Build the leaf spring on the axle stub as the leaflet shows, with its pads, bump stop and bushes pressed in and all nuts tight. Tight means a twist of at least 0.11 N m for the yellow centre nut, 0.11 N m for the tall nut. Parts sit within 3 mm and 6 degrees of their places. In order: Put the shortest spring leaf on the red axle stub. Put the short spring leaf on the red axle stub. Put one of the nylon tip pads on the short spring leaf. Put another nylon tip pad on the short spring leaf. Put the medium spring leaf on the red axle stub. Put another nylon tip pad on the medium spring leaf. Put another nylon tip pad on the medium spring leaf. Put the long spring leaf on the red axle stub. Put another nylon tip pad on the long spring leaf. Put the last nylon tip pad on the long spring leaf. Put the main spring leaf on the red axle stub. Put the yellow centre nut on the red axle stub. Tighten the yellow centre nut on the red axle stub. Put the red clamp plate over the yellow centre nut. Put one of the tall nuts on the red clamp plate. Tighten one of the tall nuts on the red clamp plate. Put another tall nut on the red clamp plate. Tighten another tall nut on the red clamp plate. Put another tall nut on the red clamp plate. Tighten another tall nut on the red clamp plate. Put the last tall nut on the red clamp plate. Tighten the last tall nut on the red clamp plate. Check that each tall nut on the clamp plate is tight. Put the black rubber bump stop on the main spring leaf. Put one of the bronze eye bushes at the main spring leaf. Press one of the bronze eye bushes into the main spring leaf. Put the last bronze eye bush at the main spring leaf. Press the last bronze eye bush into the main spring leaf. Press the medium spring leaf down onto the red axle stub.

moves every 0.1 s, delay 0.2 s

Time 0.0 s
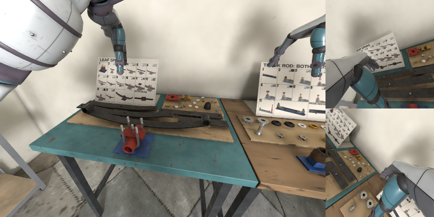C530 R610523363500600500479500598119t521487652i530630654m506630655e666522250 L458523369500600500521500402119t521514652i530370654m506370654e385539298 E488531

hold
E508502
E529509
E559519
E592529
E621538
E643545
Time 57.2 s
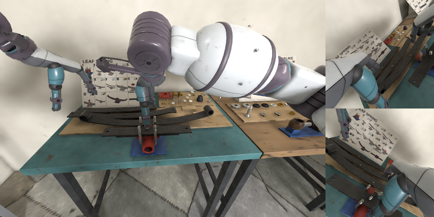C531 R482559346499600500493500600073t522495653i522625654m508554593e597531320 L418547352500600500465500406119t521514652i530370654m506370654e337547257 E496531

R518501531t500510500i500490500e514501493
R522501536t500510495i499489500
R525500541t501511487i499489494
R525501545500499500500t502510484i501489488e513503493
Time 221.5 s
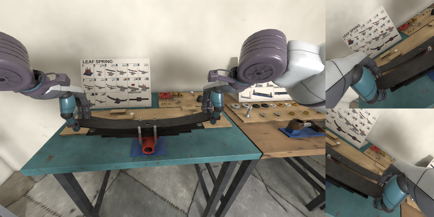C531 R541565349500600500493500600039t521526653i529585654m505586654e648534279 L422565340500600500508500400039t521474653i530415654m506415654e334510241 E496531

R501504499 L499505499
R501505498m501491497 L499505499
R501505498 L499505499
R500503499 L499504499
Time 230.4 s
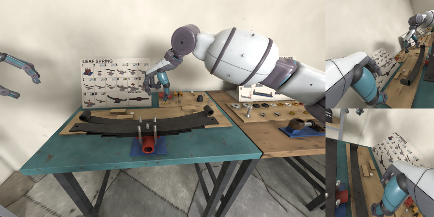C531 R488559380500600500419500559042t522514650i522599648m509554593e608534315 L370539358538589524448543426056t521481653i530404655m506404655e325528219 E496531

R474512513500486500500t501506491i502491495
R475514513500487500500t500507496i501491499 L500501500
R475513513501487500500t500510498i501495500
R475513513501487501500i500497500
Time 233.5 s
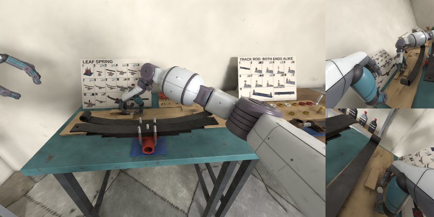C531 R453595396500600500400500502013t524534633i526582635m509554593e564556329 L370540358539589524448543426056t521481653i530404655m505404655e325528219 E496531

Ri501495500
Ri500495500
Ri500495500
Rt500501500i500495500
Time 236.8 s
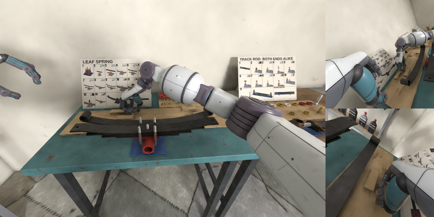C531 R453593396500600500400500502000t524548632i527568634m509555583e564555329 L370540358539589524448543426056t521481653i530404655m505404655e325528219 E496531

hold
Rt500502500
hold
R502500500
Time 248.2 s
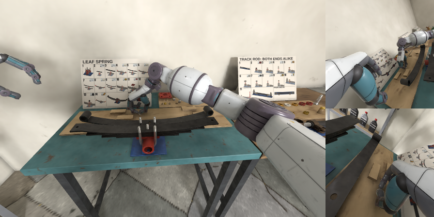C531 R462594397500600500400500502000t524545634i527569636m509554593e571556327 L370540358539589524448543426056t521481653i530404655m505404655e325528219 E496531

R499501500t501500499m500499496
Rt501502499i501496498
R500501500m500500496
R501501500
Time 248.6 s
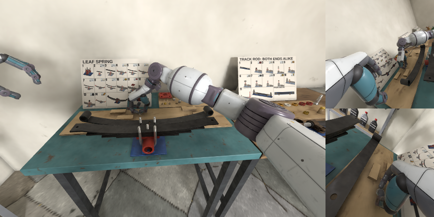C531 R462595397500600500400500502000t524546633i527568636m509554590e571556327 L370540358539589524448543426056t521481653i530404655m505404655e325528219 E496531

Rm500500496
R501501500
Rm500501497
R501500500
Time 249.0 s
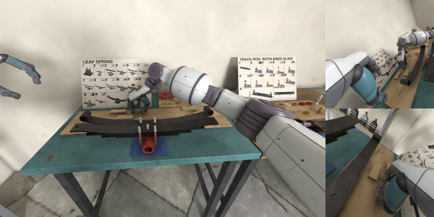C531 R462595397500600500400500502000t524546633i528568636m509554586e571556327 L370540358539589524448543426056t521481653i530404655m505404655e325528219 E496531

hold
hold
hold
Rt500501500i500498499
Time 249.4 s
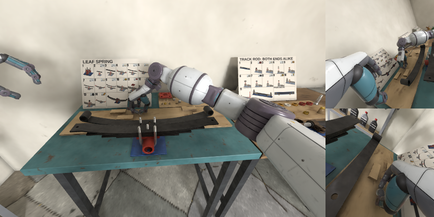C531 R463594397500600500400500502000t524546633i528568636m509555583e572556327 L370540358539589524448543426056t521481653i530404655m505404655e325528219 E496531

Rt500499500i500500501
Ri500501500
hold
Rt500498500i500502500
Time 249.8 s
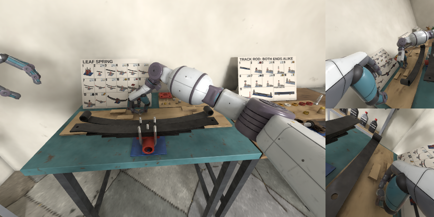C531 R463594397500600500400500502000t524546633i527568636m509555583e572556327 L370540358539589524448543426056t521481653i530404655m505404655e325528219 E496531

Rt500498500i500502500
Rt500495500i499506500m500500501
Rt500492500i499509499m500499505
Rt500489501i498511499m500499507
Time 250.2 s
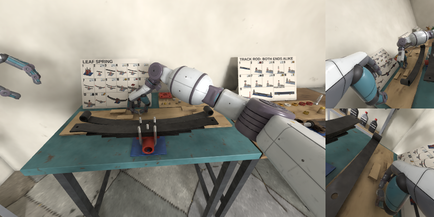C531 R463595397500600500400500502000t524545633i528570636m509555583e572556327 L370540358539589524448543426056t521481653i530404655m505404655e325528219 E496531

Ri499508500m500500507
Rt500496500
hold
Rm500500501
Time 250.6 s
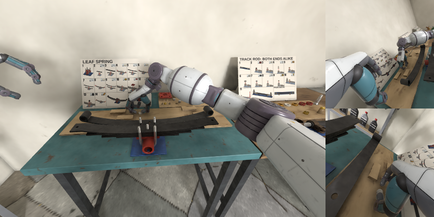C531 R463595397500600500400500502013t524534633i526581635m509554590e572556327 L370540358539589524448543426056t521481653i530404655m505404655e325528219 E496531

Rm500500501
R500499500
R500497500
R499495501
R499493501
R499494501
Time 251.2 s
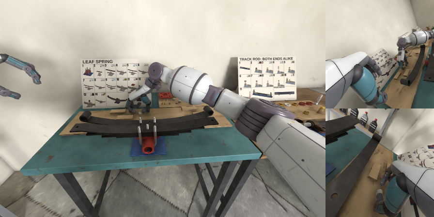C531 R463594397500600500400500502014t524533633i526582635m509555593e572556327 L370540358539589524448543426056t521481653i530404655m505404655e325528219 E496531

hold
hold
hold
R506499500
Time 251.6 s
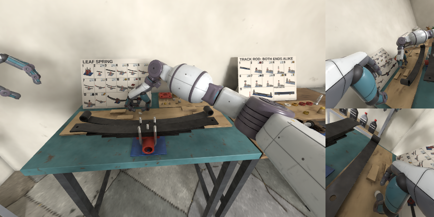C531 R462592398500600500400500502014t524533633i526582635m509555593e571554328 L370540358539589524448543426056t521481653i530404655m505404655e325528219 E496531

R512498500
R515498501
R514500501e511498498
R509502501
R504504500
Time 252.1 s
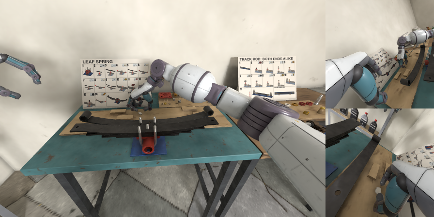C531 R466591398500600500400500502014t524533633i526582635m509555593e574555327 L370540358539589524448543426056t521481653i530404655m506404655e325528219 E496531

R501504499
R500504500
R498503500
R498503500
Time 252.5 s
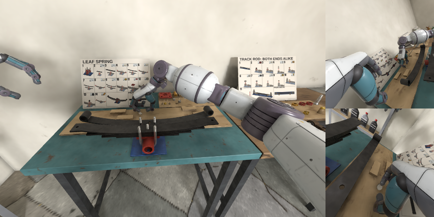C531 R469592398500600500400500502014t524533633i526582635m509555593e576555326 L370540358539589524448543426056t521481653i530404655m505404655e325528219 E496531

R498502500
hold
R500500499
hold
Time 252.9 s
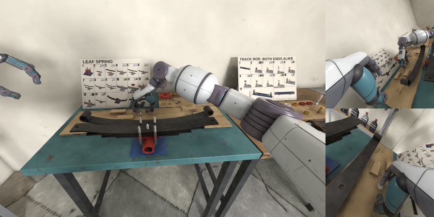C531 R468594398500600500400500502014t524533633i526582635m509555593e576555327 L370540358539589524448543426056t521481653i530404655m505404655e325528219 E496531

hold
hold
R500499500t500503500i500498500
R499498500i500497499
R496497500500500502500t500501500i500499500
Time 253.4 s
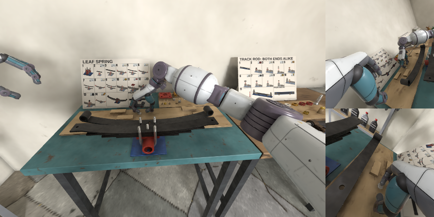C531 R468594397500600500400500502014t524533633i526582635m509555593e576555326 L370540358539589524448543426056t521481653i530404655m505404655e325528219 E496531

R492497500500500503500i500499500
R490499499500500504500t501503499i501496499m500500498
R490500498500500504500t500499500i500499500m500500501
R493502498t500500501i500501500m500500501
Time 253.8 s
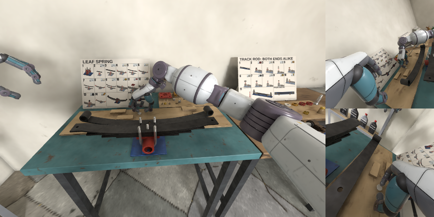C531 R466593397498600500400498502011t524535633i526580635m509555593e575556327 L370540358539589524448543426056t521481653i530404655m505404655e325528219 E496531

R496503500
R499504500
R500505500
R500505500
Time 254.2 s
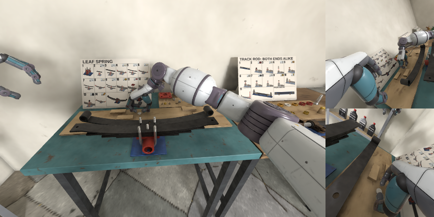C531 R463593397494600500400494502011t524536633i526580635m509555593e574558327 L370540358539589524448543426056t521481653i530404655m505404655e325528219 E496531

R500504500
R500502500
hold
hold
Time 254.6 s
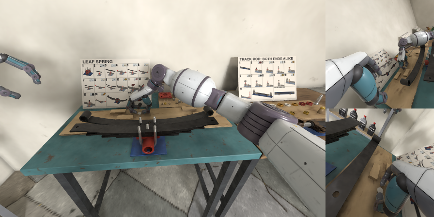C531 R463595397494600500400494502011t524536634i526580635m509555593e574559326 L370540358539589524448543426056t521481653i530404655m505404655e325528219 E496531

Rt500502499i500499500
Rt500505499i500495500
hold
Rt500503500i500495500
Rt500502500i501495500
Rt500498500i500499500m500500499
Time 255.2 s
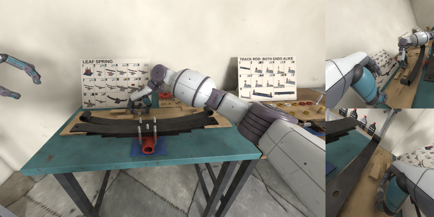C531 R463595397494600500400494502005t524540633i526576635m509555593e574559326 L370540358539589524448543426056t521481653i530404655m505404655e325528219 E496531

Rt500500499i500498499m500500496
hold
Rt500503499i500497499m500500496
Rm500500496
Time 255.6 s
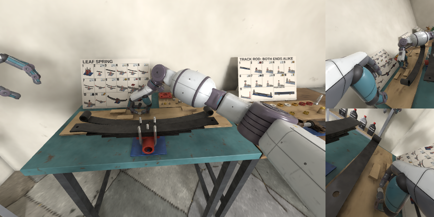C531 R463595397494600500400494502006t524538633i527575635m509555591e574559326 L370540358539589524448543426056t521481653i530404655m505404655e325528219 E496531

Rm500500496
Rm500500496
Rm500500497
hold
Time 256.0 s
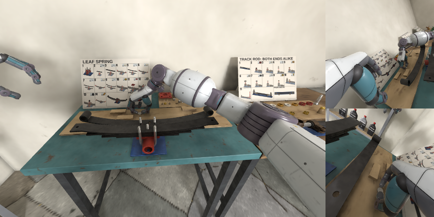C531 R463595397494600500400494502005t524538633i527575636m509555586e574559326 L370540358539589524448543426056t521481653i530404655m505404655e325528219 E496531

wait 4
R500499500
R499498499
R499496499
R500495500
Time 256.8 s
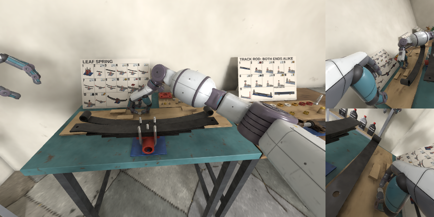C531 R463595397494600500400494502005t524538633i527575636m509555583e574559326 L370540358539589524448543426056t521481653i530404655m505404655e325528219 E496531

R500494500
R500494500
hold
hold
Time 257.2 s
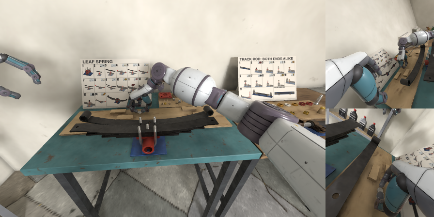C531 R463593397494600500400494502005t524538633i527575636m509555583e574558326 L370540358539589524448543426056t521481653i530404655m505404655e325528219 E496531

hold
R500495500e502495501
R500490500
R500483498
R500479496
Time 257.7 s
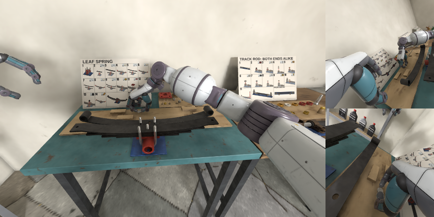C531 R463591397494600500400494502005t524538633i527575636m509555583e574557327 L370540358539589524448543426056t521481653i530404655m505404655e325528219 E496531

R500473495
R499469495e501483501
R496471492500504501500
R493476488500508500500
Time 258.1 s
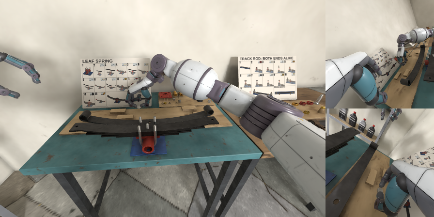C531 R463582395494600500400494502005t524538633i527575636m509555583e575552327 L370539358539589524448543426056t521481653i530404655m505404655e325528219 E496531

R491481485500512500500
R490483484500514500500
R489488482500515501500e513486497
R488488482500515501500
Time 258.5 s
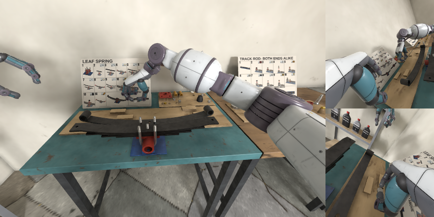C531 R460572391494600501401494512005t524538633i527575636m509555583e578546327 L370539358539589524448543426056t521481653i530404655m505404655e325528219 E496531

R489489482500515500500
R489489483500515500500
R488488483500516500500
R487488483500515501500
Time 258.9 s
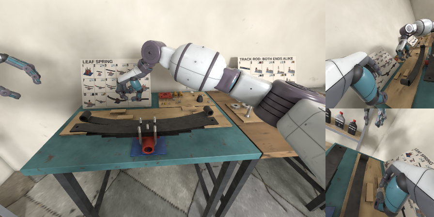C531 R456567384494600502406494534005t524538633i527575636m509555583e582541326 L370540358539589524448543426056t521481653i530404655m505404655e325528219 E496531

R487488482500515500500
R487489481500515500500
R486490480501515500500e492481501
R485494480500515500500
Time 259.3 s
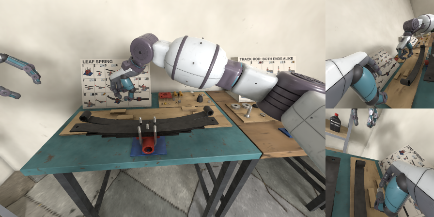C531 R450562376495600503416494554005t524538633i527575636m509555583e581535326 L370540358539589524448543426056t521481653i530404655m505404655e325528219 E496531

R483496480500515500500
R481499480500515500500
R480500479500515500500
R480501479500515499500
